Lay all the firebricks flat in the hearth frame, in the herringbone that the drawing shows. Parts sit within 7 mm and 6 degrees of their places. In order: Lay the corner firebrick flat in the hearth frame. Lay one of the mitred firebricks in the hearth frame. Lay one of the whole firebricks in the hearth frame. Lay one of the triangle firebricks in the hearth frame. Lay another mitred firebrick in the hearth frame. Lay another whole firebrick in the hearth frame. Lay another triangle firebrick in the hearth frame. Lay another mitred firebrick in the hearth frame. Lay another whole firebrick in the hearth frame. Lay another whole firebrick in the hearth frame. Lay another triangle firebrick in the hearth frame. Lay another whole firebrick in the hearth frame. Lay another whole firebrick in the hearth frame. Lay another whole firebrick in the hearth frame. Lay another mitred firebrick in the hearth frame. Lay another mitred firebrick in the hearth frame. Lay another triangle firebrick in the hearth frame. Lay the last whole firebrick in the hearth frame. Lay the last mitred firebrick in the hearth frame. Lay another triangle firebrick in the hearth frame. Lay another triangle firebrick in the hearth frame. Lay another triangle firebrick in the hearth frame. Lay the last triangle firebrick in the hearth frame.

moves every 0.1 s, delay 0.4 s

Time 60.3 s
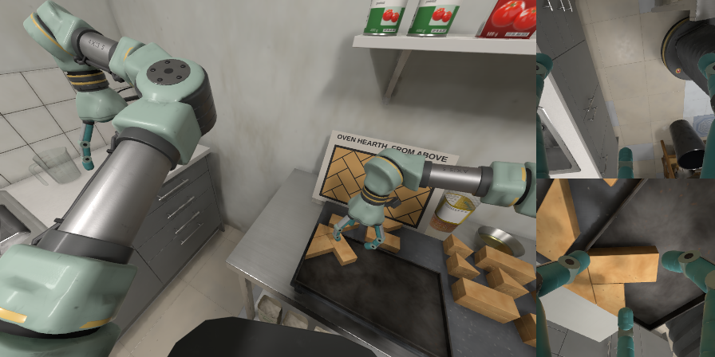C539 R561621333493600499472497404077t500453646i540523646m459523647e615546287 L407563354500600501599500486142t500582647i571459647m429459647e465521319

R569498495500524498500t500502500
R569496496500524498500t500502500i497498500m503498500
R569495497500524498500t500506499i493496499m507496499e515498476
R570495497500524498500t500505500i496498500m504498500
R570497496500524498500t500504500i497498500m504498500
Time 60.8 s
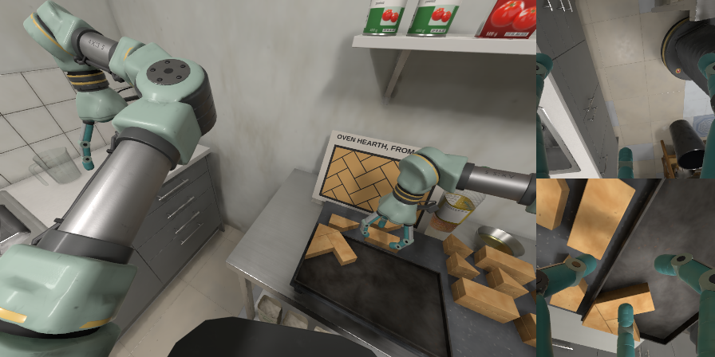C539 R582621333495600499448497415064t500460646i534520646m465520646e625547276 L407563354500600501599500486142t500582647i571459647m429459647e464521319

R569500495500524498500t500504501i497498501m503498501
R569499495500524498500t500504500m504498500
R568498496500524498500t500505500i496498500m504498500
R565497497500522498500t500505500i496498500m504498500
R558499497500520498500t500503499i496497499m504498499
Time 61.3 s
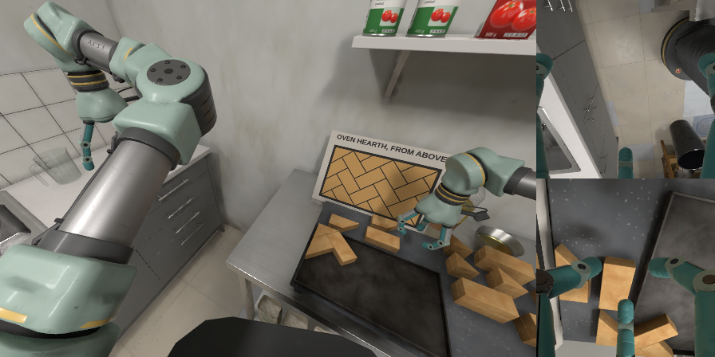C539 R609620332497600500424498435052t500465646i529517646m471517646e631547266 L406563354500600501599500486142t500582647i571459647m429459647e464521319

R545505498500516498500t500502500i498498500m502499500
R532512498500511498500t500502499i497498499m503498499
R518514499501507498500t500506498i493496497m507496497
R509513499t500501500i499500500m501499500
Rt500503500i496498499m504498499
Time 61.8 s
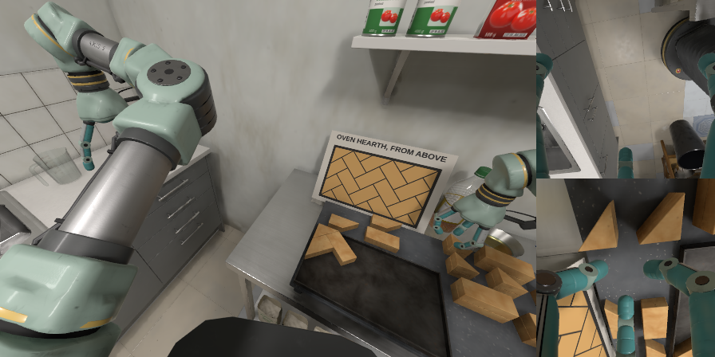C539 R634621332499600501408499460039t500472646i524514646m476514646e634548261 L406563354500600501599500486142t500582647i571459647m429459647e464521320

Rt500498501i501501501m499501501
R499500499500500500500t500498501i503502501m497502501
Rt500498501
hold
hold
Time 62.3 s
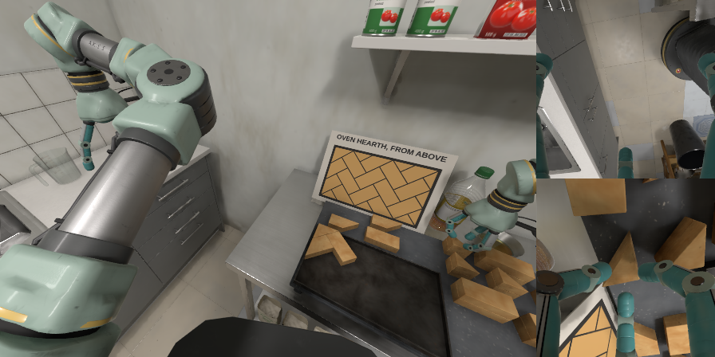C539 R643626332501600501405501470029t500476646i519511645m481511645e633551262 L406563354500600501599500486142t500582647i571459647m429459647e464521319

hold
R497499499
R496501498500501500500
R495503498
R495504498
R496505498500501500500
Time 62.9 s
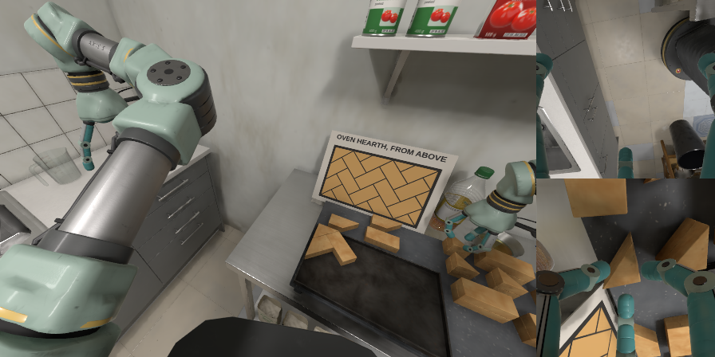C539 R643626332500600501405501470036t500474647i522513646m478513646e633552262 L406563354500600501599500486142t500582647i571459647m429459647e464521319

R497505498
R498506499
R498506499
R498506499
R498506499
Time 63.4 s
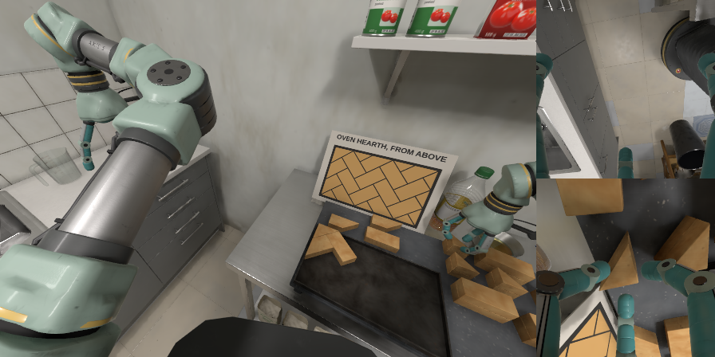C539 R642628332500600501404500471036t500474647i522513646m478513646e633552262 L406563354500600501599500486142t500582647i571459647m429459647e464521320

hold
hold
hold
hold
R499498499
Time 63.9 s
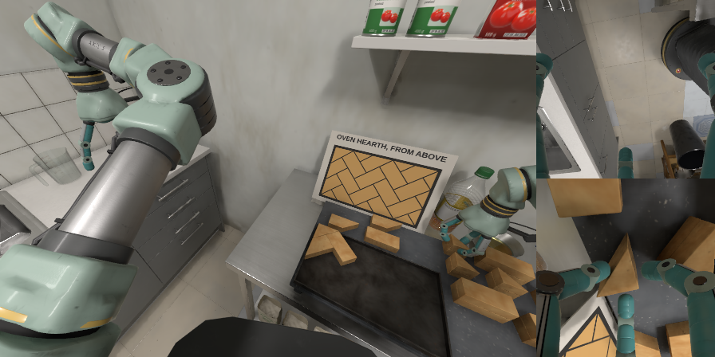C539 R642630332500600501404500471036t500474647i522513646m478513646e633554262 L406563354500600501599500486142t500582647i571459647m429459647e464521319

hold
Rt500505500i497498500m503498500
hold
Rt500505500i497498500m503498500
Rt500505500i497498500m503498500
Rt500505500i497498500m503498500
Rt500499500i501500500m504498500
Rt500503499i497498499m503498499
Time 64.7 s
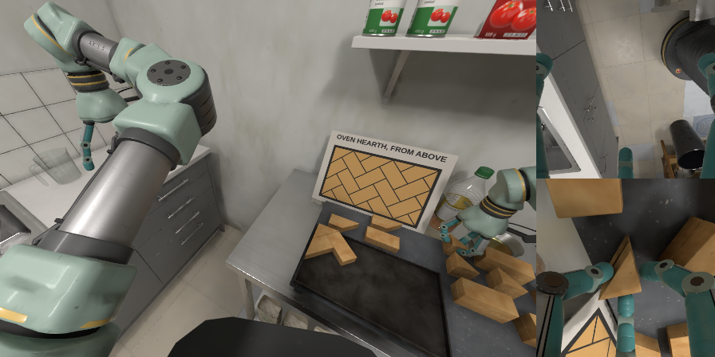C539 R642631332500600501404500471030t500478647i520512646m480512646e633554262 L406563354500600501599500486142t500582647i571459647m429459647e464521319

Rt500507497i493496497m506496497
Rt500509496i490494496m508495496
Rt500507497i492496497m506496497
Ri493495497
hold
Rm507495496
Rt500507497i493495496
hold
Ri492494496
hold
R497497499
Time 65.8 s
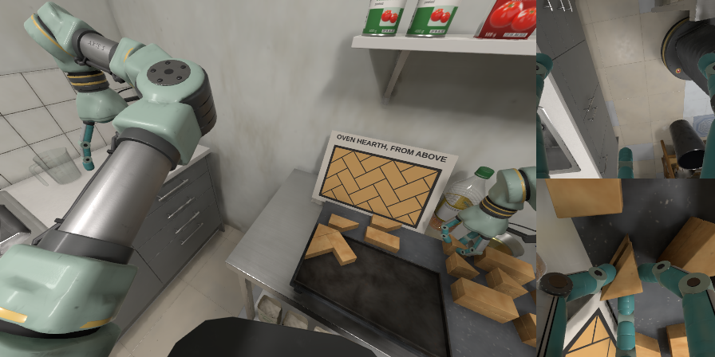C539 R642631332500600501404500471025t500481647i518511646m483510646e633554262 L406563354500600501599500486142t500582647i571459647m429459647e464521320

Rm508495496
Rt500508496
Ri491494496
hold
Rm508494496
Ri491493496
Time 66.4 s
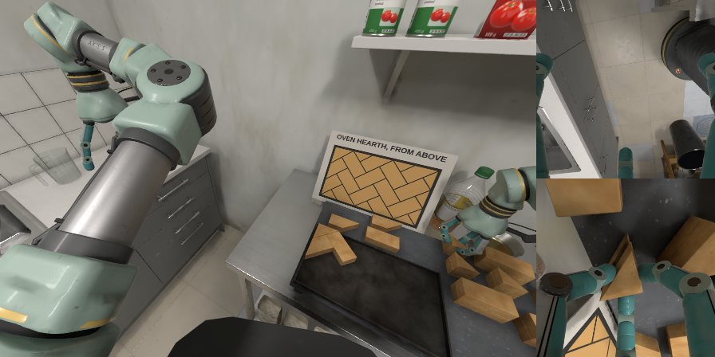C539 R641631332500600501404500471024t500481647i518511646m483510646e633554262 L406563354500600501599500486142t500582647i571459647m429459647e464521319

Rt500509497
R499494498
R499489498
R499482498
R497476498
R486474500500497499500
R473476501500493499500
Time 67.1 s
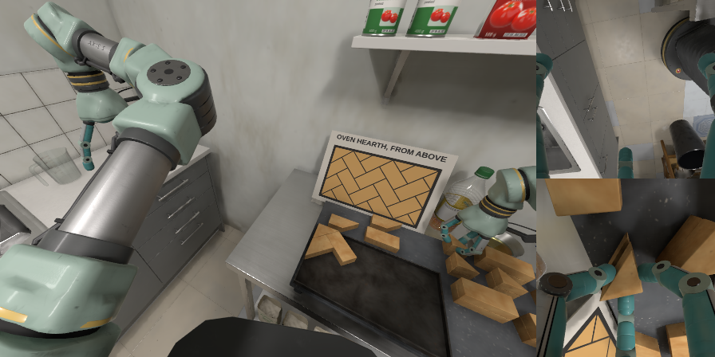C539 R641631332500600501404500471024t500481647i518510646m483510646e633554262 L406563354500600501599500486142t500582647i571459647m429459647e464521319

R458483504500489499500
R447490505500485500500
R437495506500482500500e492494514
R431499505500480500500e490495518
R426500504500479500500e487495523
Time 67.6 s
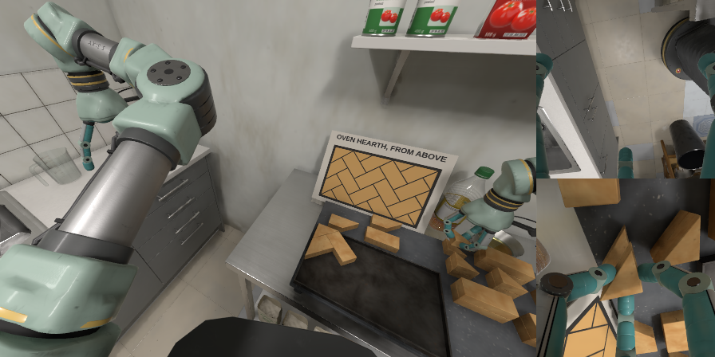C539 R639624332501600501405501469024t500481647i518510646m483510646e634550261 L406563354500600501599500486142t500582647i571459647m429459647e464521319

R425500503500479500500
R424500503500478501500
R424499504500478501500
R423498505500478501500
R424498506500479500500
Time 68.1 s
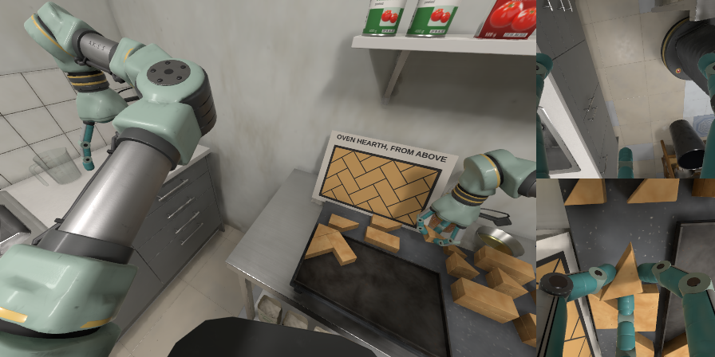C539 R617622334501600501414501449024t500481647i518510646m483510646e632548265 L406563354500600501599500486142t500582647i571459647m429459647e464521319

R427498506500480500500
R433499504500481500500
R440502503500483500500
R448504503500485500500
R461510501500489500500
